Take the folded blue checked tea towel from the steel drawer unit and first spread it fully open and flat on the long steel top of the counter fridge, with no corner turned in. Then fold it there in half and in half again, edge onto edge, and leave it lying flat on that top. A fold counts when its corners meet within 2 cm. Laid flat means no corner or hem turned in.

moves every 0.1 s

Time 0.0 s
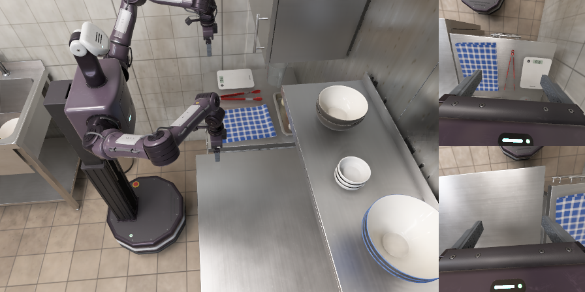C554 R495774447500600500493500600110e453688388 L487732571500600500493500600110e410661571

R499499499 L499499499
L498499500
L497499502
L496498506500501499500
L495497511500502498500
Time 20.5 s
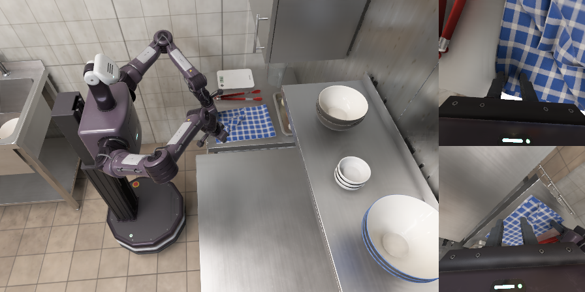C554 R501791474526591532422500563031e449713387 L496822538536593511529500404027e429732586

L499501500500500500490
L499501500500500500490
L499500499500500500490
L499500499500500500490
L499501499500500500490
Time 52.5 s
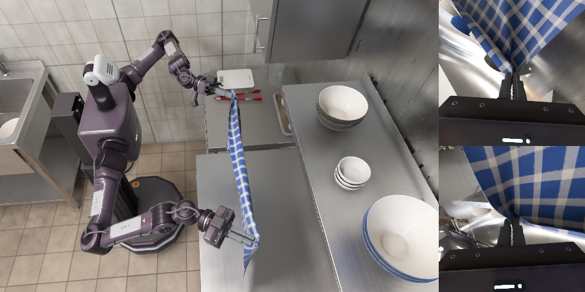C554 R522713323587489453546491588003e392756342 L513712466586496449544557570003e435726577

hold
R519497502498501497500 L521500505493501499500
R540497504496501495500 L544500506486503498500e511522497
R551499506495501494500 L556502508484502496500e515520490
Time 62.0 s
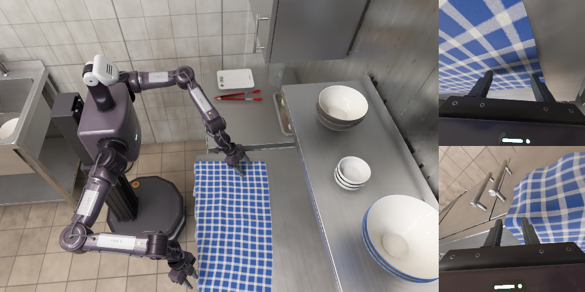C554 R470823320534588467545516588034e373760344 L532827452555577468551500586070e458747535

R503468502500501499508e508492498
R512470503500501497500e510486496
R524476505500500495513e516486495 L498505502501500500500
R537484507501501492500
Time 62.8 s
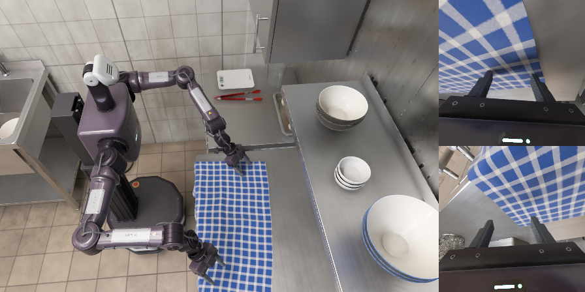C554 R496809324549581467550505587068e389752342 L532827452555577468551500586070e458747536

R542508505499502493500
R539512504499501495500
R535515503499500497500
R522510502499500498500
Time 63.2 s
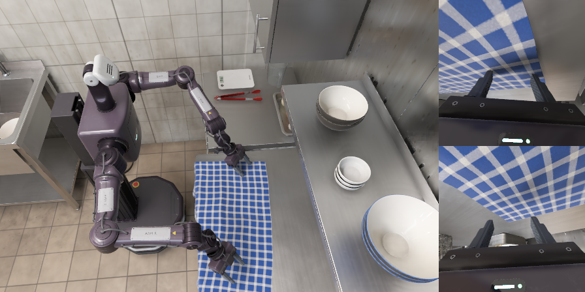C554 R517814326556576466552501586068e403750343 L532827452555577468551500586070e458747536

R507504501
hold
hold
hold
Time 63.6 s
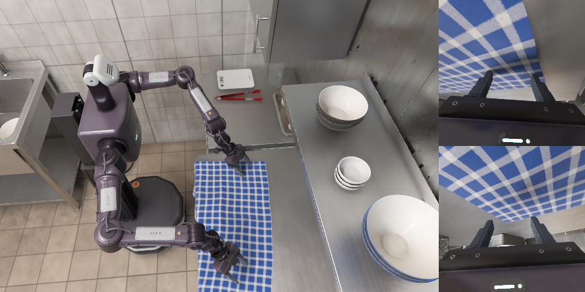C554 R518815326556575465552501585068e405750343 L532827452555577468551500586070e458747536

R499499501
R499499502
R499498503
hold
hold
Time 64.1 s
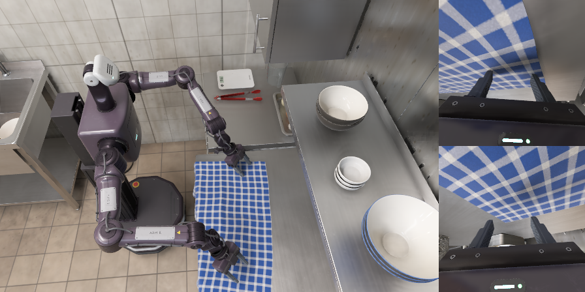C554 R518815327556575465552501585068e405750343 L532827452555577468551500586070e458747536

hold
R499515501499504499500 L498506502
R499529501499507498500
R499527500499506499500 L498507502
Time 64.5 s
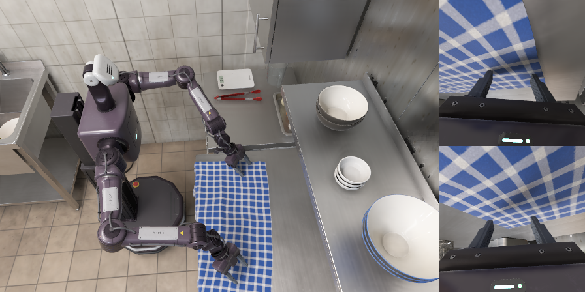C554 R518823327555574461557501582068e407750343 L532827452555577468551500586070e458747536

R500519500499504499500
R505511504499501499500 L501507506e501499494
R510506506499499500500e515498504 L505507510501499501500e499499495
R517502509500497500500e520496506 L510507515502498501500e500503498
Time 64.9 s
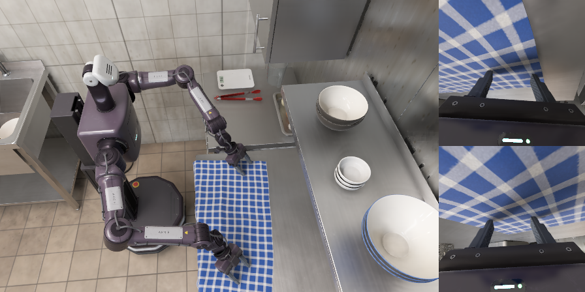C554 R521827328556573460558501581068e411750344 L533827454555577468550500587070e458746536

R523502512500496500500 L514507518502497501500
R525502513499495500500 L516507520501497501500
R525502513499495500500 L515507519502497501500
R524502512500496500500 L514507517502497501500
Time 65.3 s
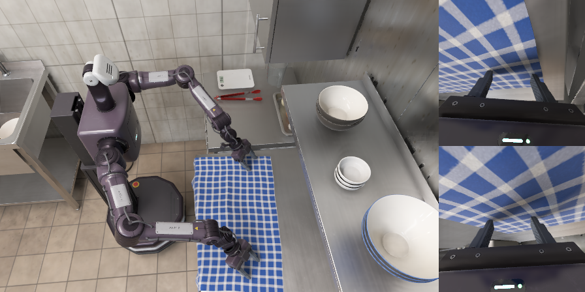C554 R533827333559572463553500585068e420750348 L540827461556577471546499589070e458747537

R525502510500497501500 L515507516501498500500
R525502509499497501500 L516507514501498500500
R526502508499497500500 L516507512501498500500
R526502506499497500500 L516507510501498500500
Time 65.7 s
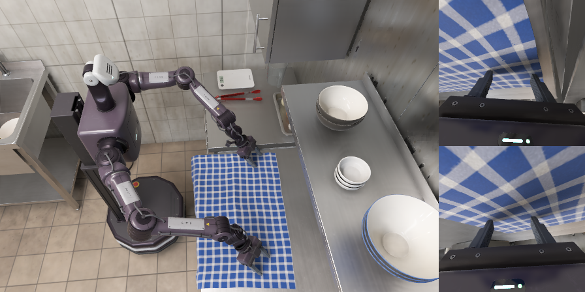C554 R545827337561571465549501587068e430751353 L548827465558577472544500590070e458749536

R526502505499498500500 L516507508501499500500
R526503504499499500500e527503520 L516507506501499499500
R526503504499498500500e527502522 L516507505501499499500
R526503503499498499500 L516507505501499499500
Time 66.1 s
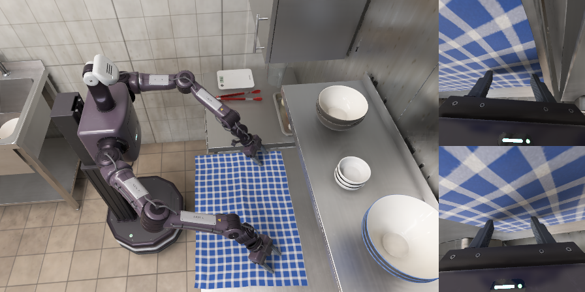C554 R557827338563570466547500588068e440752360 L556827467560575472543499590070e458751532

R525503502 L515507504501499499500e499508481
R515503502 L509507503501499499500
hold
hold
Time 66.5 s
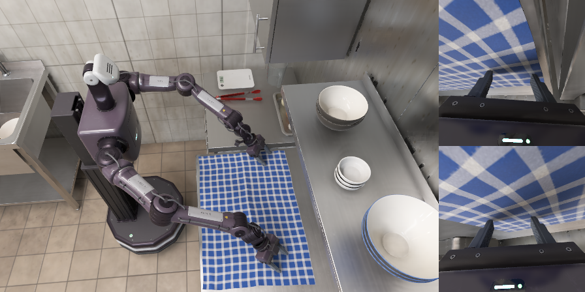C554 R562827339564569466547500588068e447753367 L560827467561574472543499591070e458752528

hold
R497490500499499501500 L497494502
R496478499498498503497 L496483502502501501497
R492473498493494506500 L494478502503505501500
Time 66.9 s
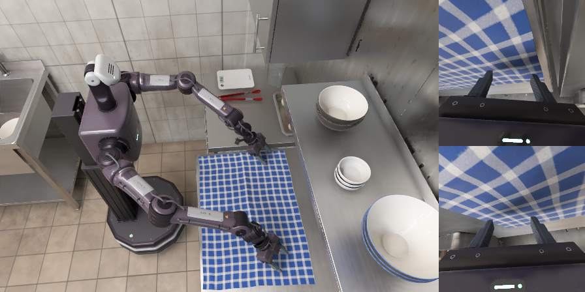C554 R562822338563570466544504590068e445751365 L560823467560575472544498590070e458750530

R486478498487488511495 L487482503505510502493
R482485495483484516500 L484488503507513503500
R482489494481482518500 L484494503508514504496
R482491494481482519496 L484497502508514504500
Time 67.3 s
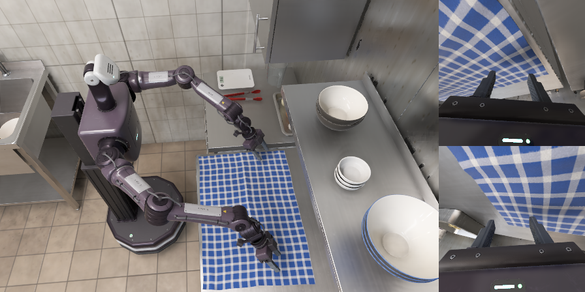C554 R555816335554575461515536592059e444744364 L553819469550581470561491579059e458743532

R481492494481482520493 L483497502507514504497e499489494
R481492494482481520500e505496506 L483496503506514504500
R480491494482481520496e505497505 L483495503506514504496
R480491493483481521500e506496507 L483496503506514504500
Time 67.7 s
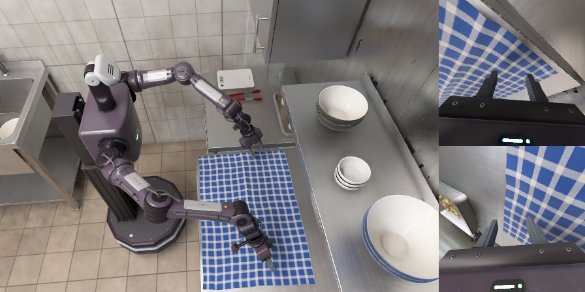C554 R547812332543578454474559576052e444740365 L546817469538587468577488562052e457738532

R481491494484481521496e507499506 L483496503506514505497
R481491494484482522500 L484496503506514505500
R480490494485482523496 L484496503505514504496
R481488494486482522500 L483497503505513504500
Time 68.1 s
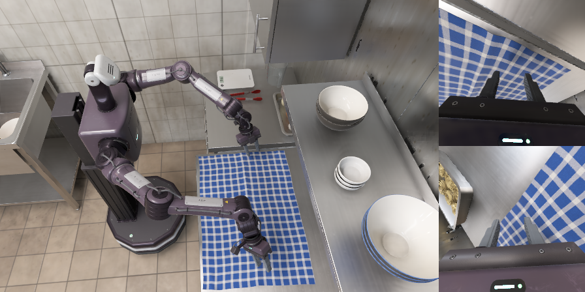C554 R539809329530579446435558549044e445737366 L540816470526592469590490543045e456734530

R480488494487482523497 L483496504505513505496
R481488494488482524500e507501509 L483495503504513505500
R481488493488483524496 L483496503504512504496
R480490493489484524500 L483496503503512505500
